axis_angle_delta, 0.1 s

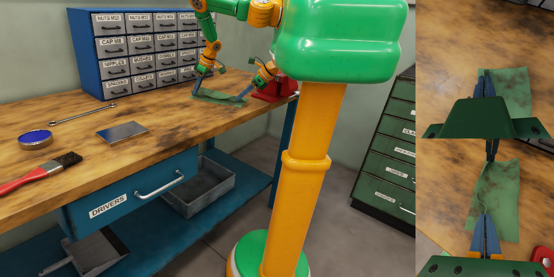R 259 198 908, 20 63 -76, 96 -29 1, 2. L 323 390 907, 12 32 -94, 93 -37 0, 2. Camera -830 361 1293, 88 -3 -48, -1 -100 4

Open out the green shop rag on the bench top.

right position: -0.1 0.0 -0.2; rotation: -0.21 0.37 -0.91 0.5; gripper: 0.0
left position: -0.1 0.0 -0.1; rotation: 0.74 0.65 0.19 0.1; gripper: 0.0
